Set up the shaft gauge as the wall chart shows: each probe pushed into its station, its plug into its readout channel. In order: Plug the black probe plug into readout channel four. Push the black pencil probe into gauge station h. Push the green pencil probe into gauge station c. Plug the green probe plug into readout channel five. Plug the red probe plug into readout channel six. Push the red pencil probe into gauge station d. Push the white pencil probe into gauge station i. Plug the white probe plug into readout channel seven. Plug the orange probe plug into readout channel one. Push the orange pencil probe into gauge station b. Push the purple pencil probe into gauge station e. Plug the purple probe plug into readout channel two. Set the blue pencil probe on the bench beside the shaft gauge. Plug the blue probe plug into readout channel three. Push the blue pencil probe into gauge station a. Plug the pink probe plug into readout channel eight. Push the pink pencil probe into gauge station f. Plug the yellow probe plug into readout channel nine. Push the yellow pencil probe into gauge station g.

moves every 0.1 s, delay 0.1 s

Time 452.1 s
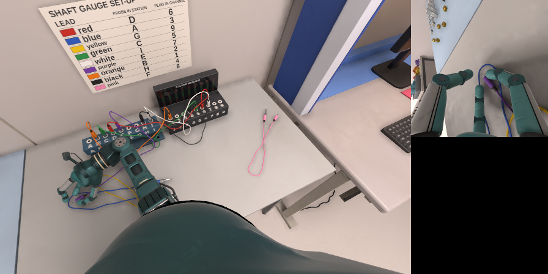C556 R385668298442564450550577541030t500477653i520512653m480512653e467633282

R500509500
R504506503
R507505505i501501500
R508505506
R507504506i504502501m497502501
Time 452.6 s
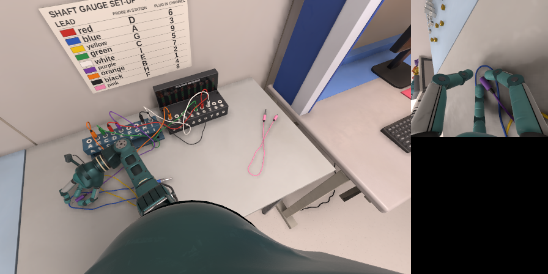C556 R386670299441564451549577541025t500477653i517510651m483510651e467633284

R505504504
Ri505503502m495503502
Ri506503502m494503502
Ri507504502m494504502
Rm493504503
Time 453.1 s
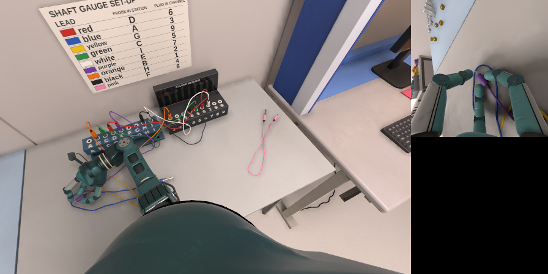C556 R387670301441564451549577541026t500477653i518510651m483510651e467632284

Ri508504503m492504503
hold
Ri508505503m492505503
Rm491505503
Ri509505503
Rt500504499i503502502m497502502
Rt500510499i495497501m505497501
Rt500512500i492495501m509495501
Rt500501500i499499500m502499500
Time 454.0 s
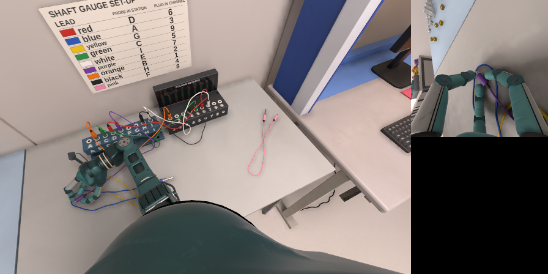C556 R387670301441564451549577541015t500486652i514508652m486508653e467632284

Rt500505497i493496496m508496496
Rt500511495i486492493m514492492
Rt500515493i482489490m518489489
hold
Rt500505498
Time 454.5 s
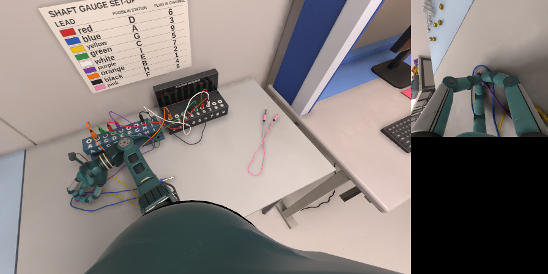C556 R387671301441564451549577541003t500497648i512507651m489507652e467632284

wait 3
R501497500
R501493499
R500489500
R500486500
R500482500
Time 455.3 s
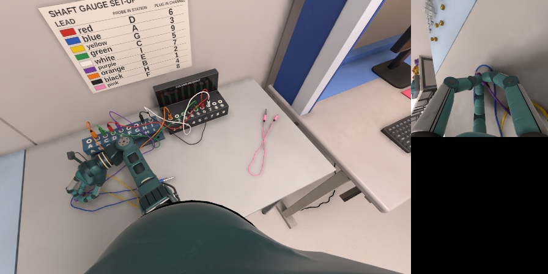C556 R388667300442564451550576541003t500497648i512507651m488507652e468633283

R501480500
R500482500
R500487500
R500491500
R500494500
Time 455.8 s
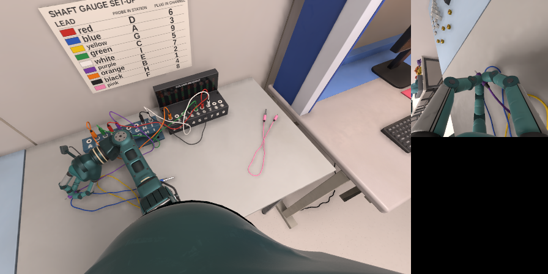C556 R388658300442565451550576541003t500497648i512507651m489507652e469634282

R500497500
hold
hold
R503492502503499501500
R506485506508499502500
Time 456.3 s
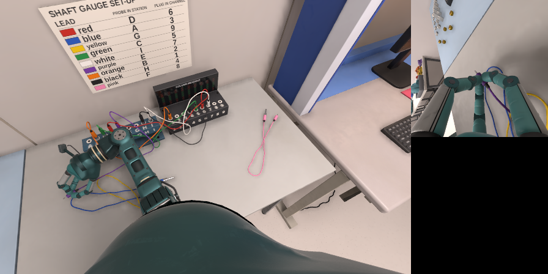C556 R388657300442565451550576541003t500497648i512507651m489507652e469634282

R512489510514499503500
R517498514519499504500
R521503517523498505500
R523505518526497505500
R523506518526497504500
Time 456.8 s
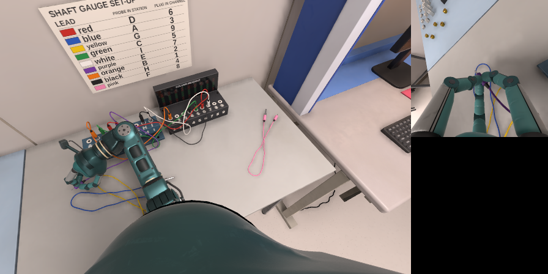C556 R396654308437573473543562566003t500497648i512507651m489507652e474637280

R524506518526497503500
R526505518526496503500
R526504518526496503500
R527503517526496503500
R528502516526496503500
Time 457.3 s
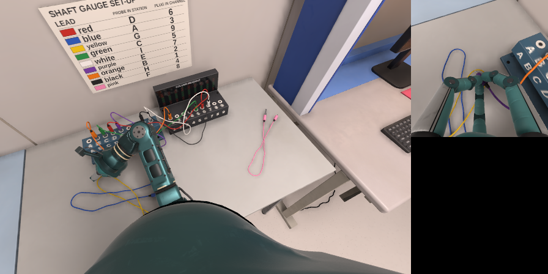C556 R410657319433574506534525591003t500497648i512507651m489507652e482641275

R528502516526496503500
R528501516526496503500
R529500515527496502500
R530498515527497502500
R532496515526496502500
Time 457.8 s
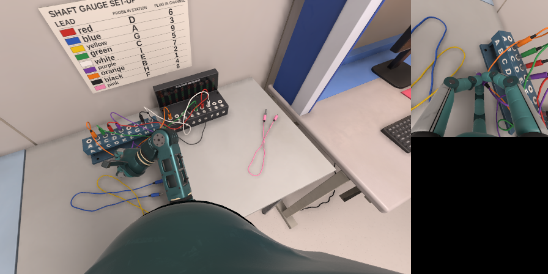C557 R425657329427559534527479594003t500497648i512507651m489507652e490645266

R534494515526496501500
R536493516526496500500
R537491516526495499500
R536489516526494498500
R535488517526493496500
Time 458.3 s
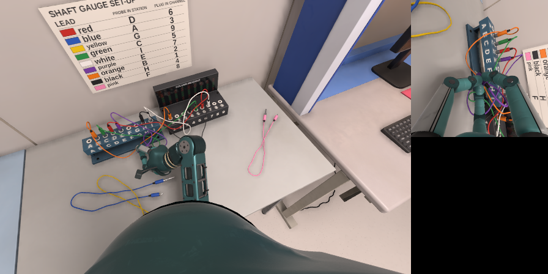C556 R445652338422537551520437575003t500497648i512507651m489507652e496647261

R532486521525492495500
R529484525524491494500
R525482531523489492500
R522480537522487490500
R518481543519486488500
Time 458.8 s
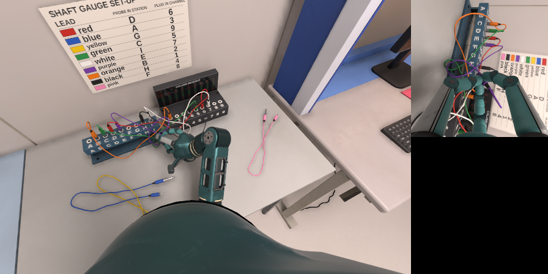C556 R460645350417522550503410544003t500497648i512507651m489507652e500644269

R514483547516485486500
R510488547512485483500
R508493545508485481500
R505498539504485479500
R503501532501485478500
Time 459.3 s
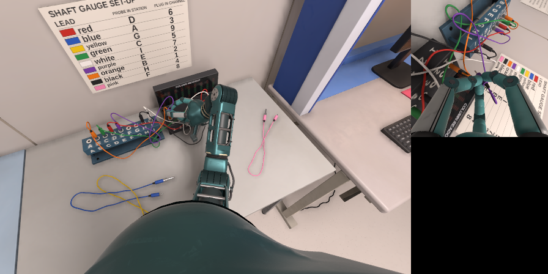C557 R467637376412538530465407513003t500497648i512507651m489507652e504623303

R502503524499485478500i483490490
R503504517497485478500
R503505509496486480500
R503506503496488483500
R503513501497492488500
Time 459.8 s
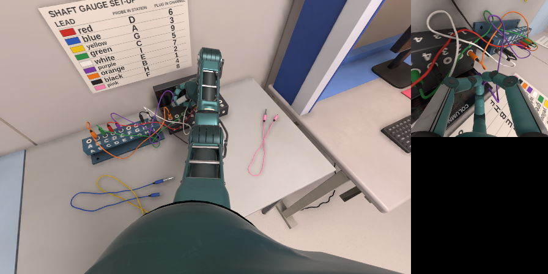C557 R470641385428569504431428501003t500497648i511507652m489507652e497602319

R502518500498494492500
R501518499499497495500
R500513500
hold
hold
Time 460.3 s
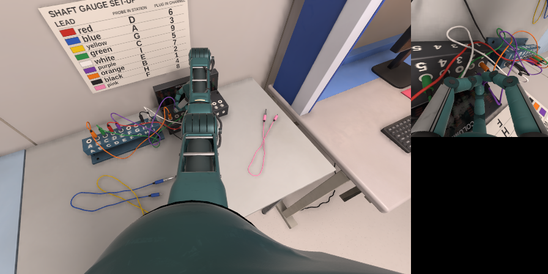C557 R471649384436577496423436497003t500497648i511507652m489507652e495600320

R500500500
hold
hold
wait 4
R499502500499500500500
R499505499498499499500
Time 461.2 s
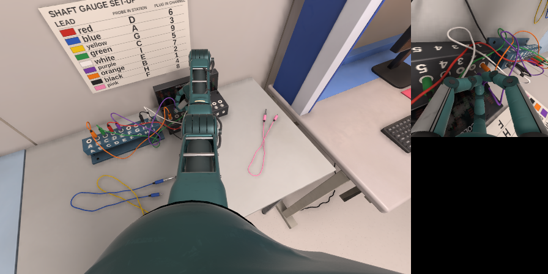C556 R470649385436577496423436498003t500497648i511507652m489507652e495600321

R499505500
R500505500
R500505500
R500505500
R500504500
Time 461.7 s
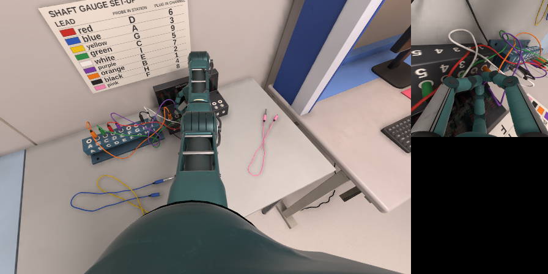C556 R470652384437577495423436498003t500497648i511507652m489507652e495598321

R500504500
R500504500
R500504500
R500505500m518490490
hold
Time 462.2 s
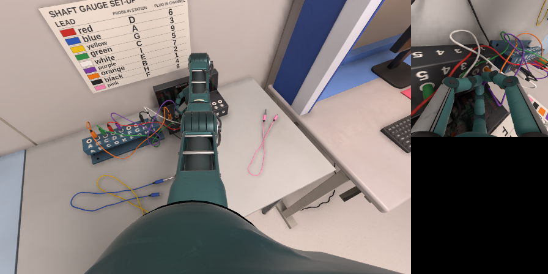C556 R470653385436577495423436497002t500498648i511507652m489507652e495598322

R499505499
R499506499
Rt500504498
hold
hold
R499502500t500501499i485491491m516491491
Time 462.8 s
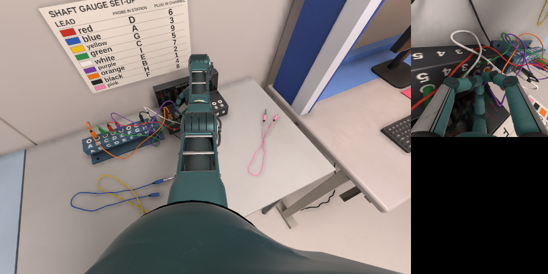C556 R470654385436577495423436498002t500498648i511507652m489507652e495599321

R499500500500500499500t500493502i493496496m507496496
R499499499500500495500t500485504i503502500m497502499
R498499499501500491500t500483505i507504501m494504501
R497498500501500489500t500485504i507504501m494504501
R496497500501500489500t500490502m495503501
R496497500501500489500t500494501i502501500m498501500
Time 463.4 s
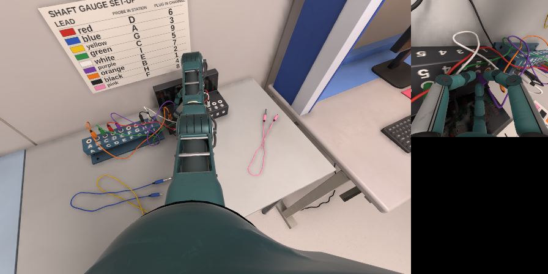C556 R470653384447585496415447497024t500479653i518510653m483510653e490600320

R495498500501499489500
R494498500501499489500t500502499i499500500
R494499499501500490500t500504499
R496499499501500493500
hold
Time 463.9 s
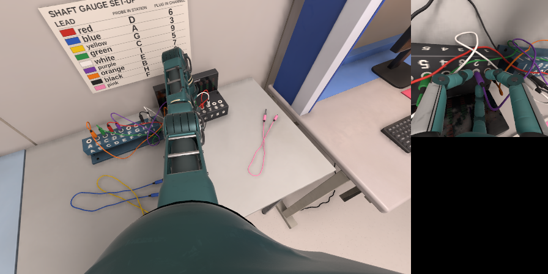C557 R468652384464593498407463496027t500477653i518511653m482511653e484599320

hold
hold
hold
hold
hold
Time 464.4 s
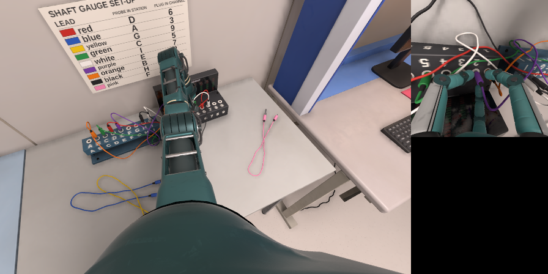C557 R468652384466594498406466495025t500479652i518510653m482511653e482598320

Rt500505500i495497500m504497500
hold
Rt500505500i495497500m505497500
Rt500505500i495497500m505497500
Rt500505500i495497500m505497500
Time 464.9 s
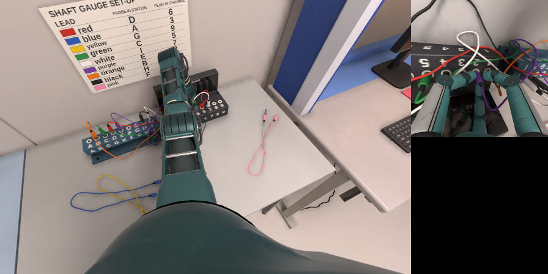C557 R468652384466594498406466495015t500484653i513508653m486508653e483598320

Rt500499500i495497500m505497500
Rt500506496i492495495m508495495
Rt500519490i478487484m522487484
Rt500529482i467481471m533481471
Rt500530480i465480467m535480468
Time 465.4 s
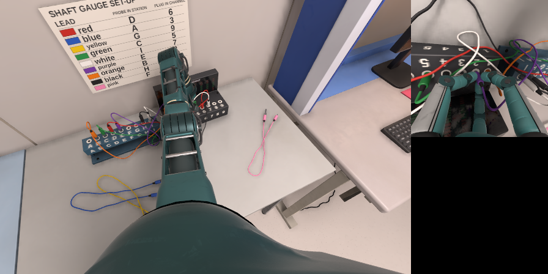C557 R468652384466594498406466495007t500487652i510506652m489506652e483599320

hold
hold
R499503500i466480468
R499507500
R499511500
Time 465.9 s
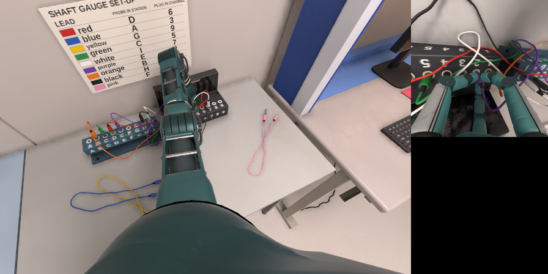C556 R468653384466594498406466495006t500488651i509505652m489506652e483598320

R499514500
R499516500
R499518500
R499515500
hold
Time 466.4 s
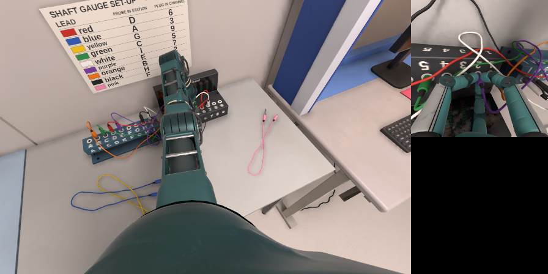C556 R468655386466594499406466495006t500489651i509505652m490506652e482598321

hold
R498511500
R498508500
R499505500
R499503500
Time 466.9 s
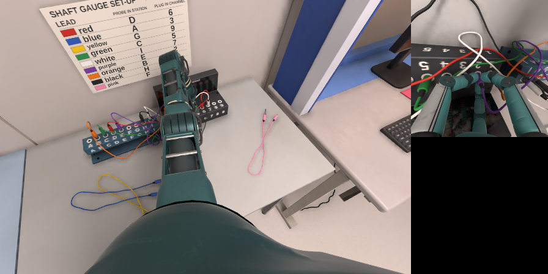C556 R468654385466594498406466495006t500489651i509505652m490506652e482599321

R499501500
R499500500
R499499500
hold
hold
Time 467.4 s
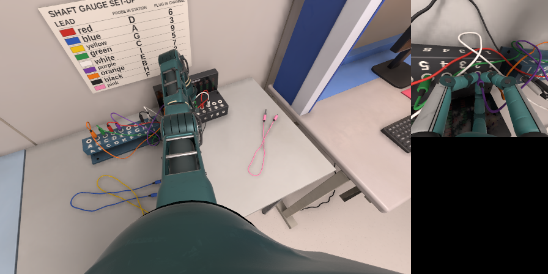C556 R468654384466594498406466495006t500488651i509505652m489506652e483599320

R499500500t500525483i469482472m532482472
Rt500512493i483490487m518490487
Rt500497500i501501498m500500498
Rt500492502i509505501m493504501
Rt500491502i510505501m492505501
Rt500492501m493504501
R501499500t500497500i503502500m497502500
R502496500t500501500
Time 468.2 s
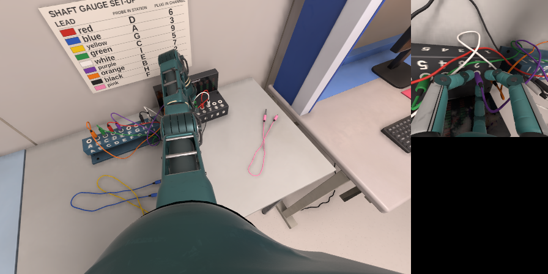C556 R468654384466594498406466495027t500478653i519511652m481511652e483599320

R503489500i499500500m501500500
R504484500
R505480500
R505480500
R503485500
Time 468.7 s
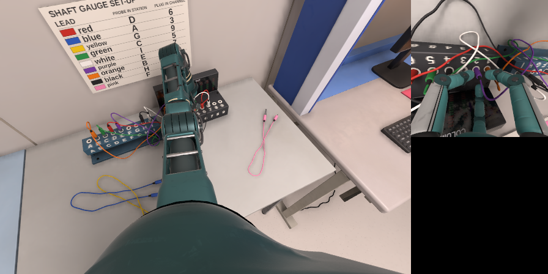C556 R470647384466594498406466495025t500479653i518511652m482511652e484598320

R502491500
hold
R500499500
hold
hold
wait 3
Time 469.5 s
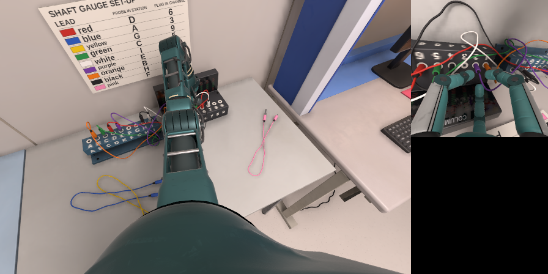C556 R470643384466594498406466495025t500479653i518511652m482511652e484597321

R500492500501499499500t500497500i502501500m498501500
R499485500503498497500
R498488497505495493500
R499495493506493489500
R499498490507492486500
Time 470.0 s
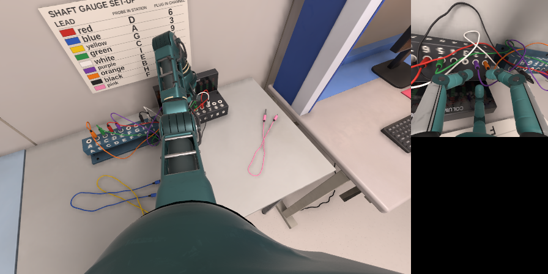C556 R470639383475597502404476487030t500476653i520512652m480512652e480601318

R498498487508492485500
R498497483508492485500
R499496479508493485500
R500494473508493484500
R499492468508494484500
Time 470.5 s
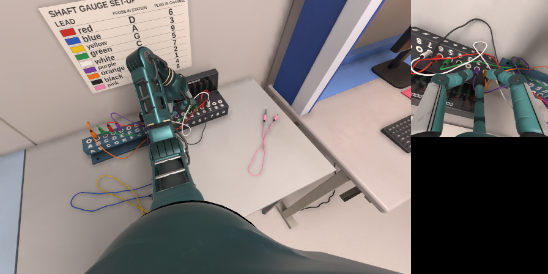C557 R471636373502599516404507472030t500476653i520512652m480512652e473616306

R497493460508495484500
R495495453507495483500
R489503450506495482500
R482511452505495482500
R474521460503495482500
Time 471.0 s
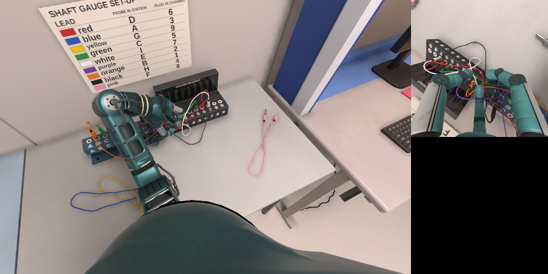C556 R467636349530590531415540466030t500476653i520512652m480512652e466632284

R468528469502495482500
R464533477502495482500
R462535483502494483500
R465532486502494485500
R470528488502494487500
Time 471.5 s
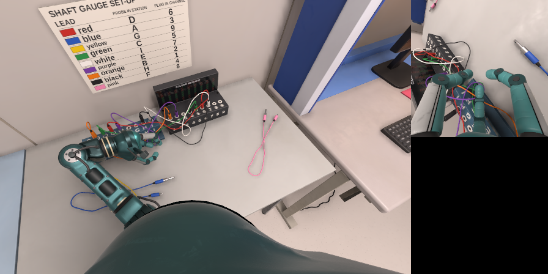C556 R449652337554574540437567461030t500476653i520512652m480512652e460635269

R477523490502495490500
R484517492502496493500
R490511495501498496500
R494506497500499498500
R497503498
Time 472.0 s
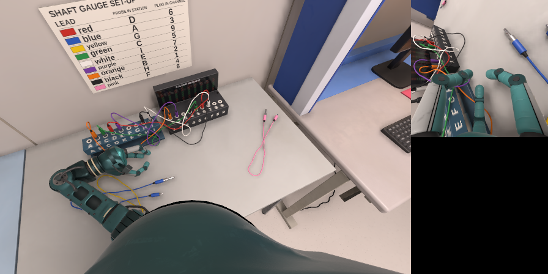C556 R441660333560565546449576460030t500476653i520512652m480512652e454633267

hold
hold
hold
B496500500
B483500500
B468500498
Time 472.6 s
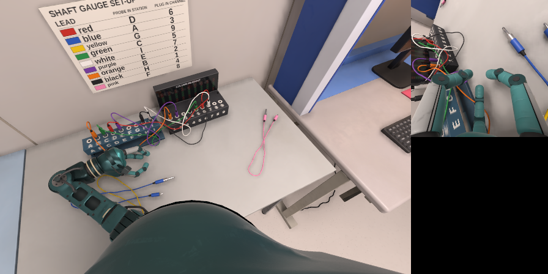C557 R441661332560566545449575459030t500476653i520512652m480512652e455633264

B458501491
B458501490
B467501492
B483501493
hold
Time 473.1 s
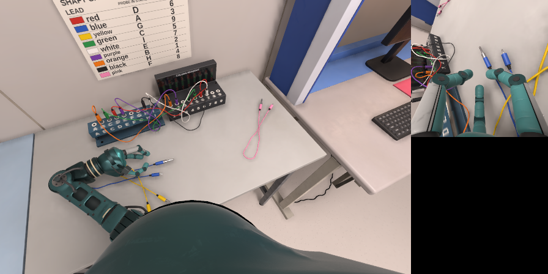C556 R440660334560565546448576460030t500476653i520512652m480512652e454634270

hold
hold
hold
hold
hold
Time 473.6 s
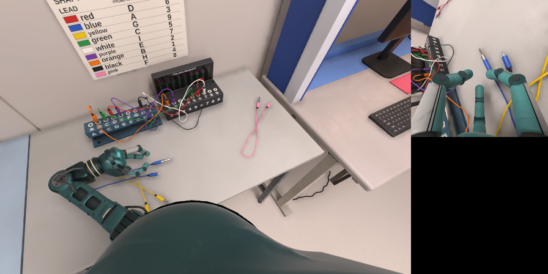C556 R441660333560566546449576459030t500476653i520512652m480512652e454633267

hold
R500501502
hold
B500500500
hold
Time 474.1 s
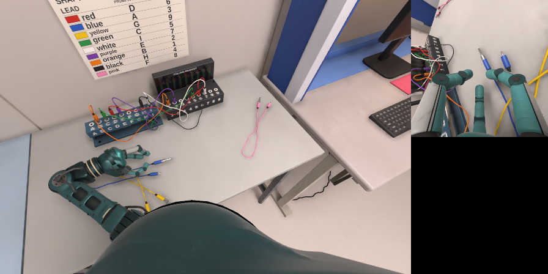C557 R441660333560566545449575459030t500476653i520512652m480512652e454633267

hold
R500500500
hold
hold
hold
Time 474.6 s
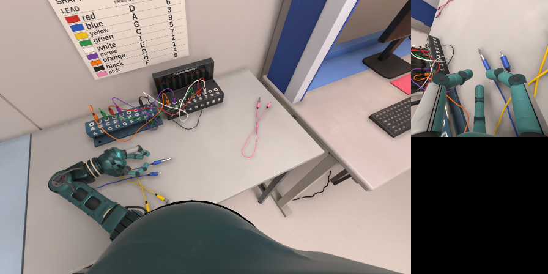C557 R441660333560566545449575459030t500476653i520512652m480512652e455634267

hold
R500500500
hold
R500499499501499500500
hold
R500500500500500500500
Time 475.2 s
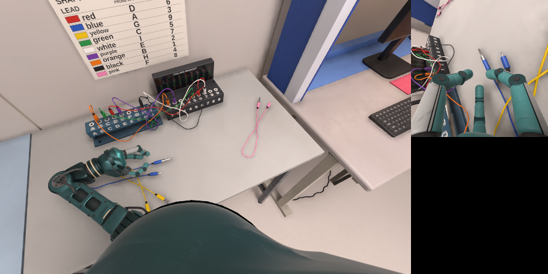C556 R441660332560565547449576460030t500476653i520512652m480512652e455634266

hold
hold
hold
hold
hold
R509505502500502500500
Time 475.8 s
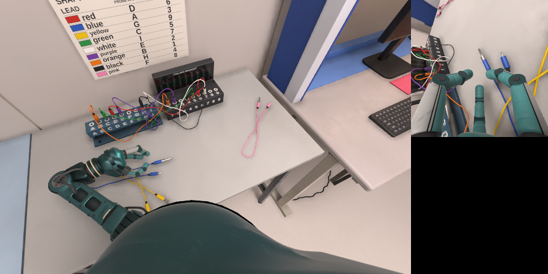C556 R441660333560565546449576460030t500476653i520512652m480512652e455634267

R518511505500504500500
R522514506501504500500
R521514506501504499500
R515513505500505499500
R507512503500504500500
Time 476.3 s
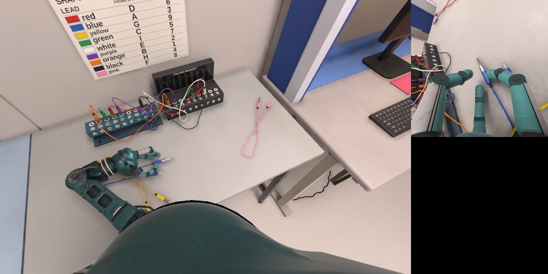C556 R451667335564564542446576464030t500476653i520512652m480512652e458635269

R502511501501502500500
R500510500
hold
Ri506503502
Ri507504503
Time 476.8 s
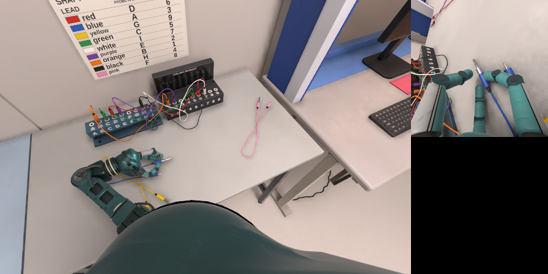C556 R451670336565564541446577466026t500476653i515509650m480511652e457634270

Ri508505503
Ri509505504
Ri510505503m499501501
Ri510506503
Rm498501501
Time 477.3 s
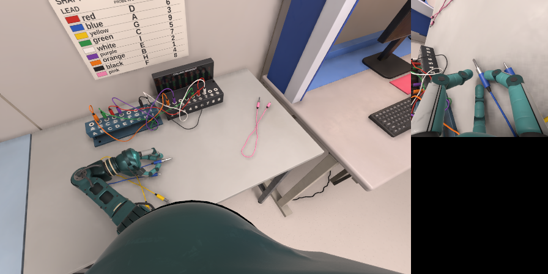C556 R451670336565565541445576465027t500476653i517510652m481511652e457634270

Ri511506503
Ri511506502
Rt500504500i502501502m501499501
Rt500509499i494497500m507496500
Rt500508500i495497500m506497500
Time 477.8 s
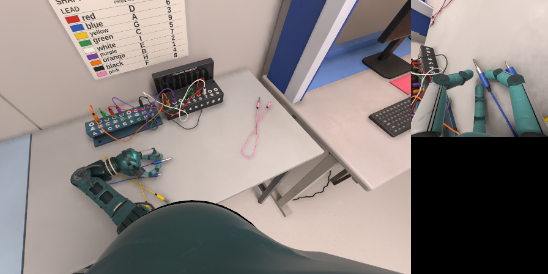C556 R451670336565565541445576466022t500481653i517510653m483510653e457634270

Rt500505498i494496497m506497497
R501502500t500508496i489494494m510494494
Rt500511494i484491490m516491491
Ri484491490m515491491
Ri485491491
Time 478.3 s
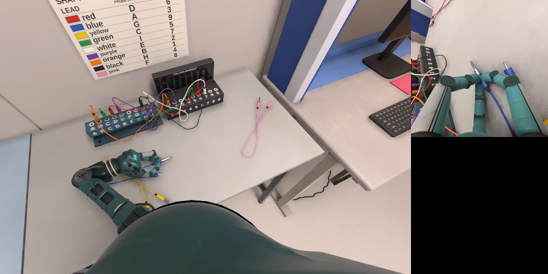C557 R451671335565564541446577466005t500495647i511507651m488507651e458634269

hold
hold
hold
hold
R500496500500499500500
